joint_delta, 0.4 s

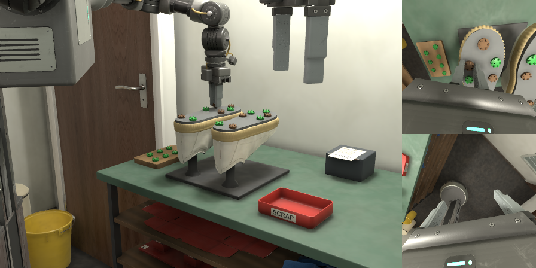R joints -26 141 16 119 -50 29 150, 437 -408 440, 0 0 -100, 0 -100 0, 110. L joints 89 62 -103 92 -76 -1 144, 484 488 217, 0 0 -100, 40 -92 0, 21. Torso joints 909. Camera 245 -948 508, 12 96 -26, 99 -13 -2

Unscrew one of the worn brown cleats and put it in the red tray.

R499498499502501496500500 L550502463528505515506479 T502
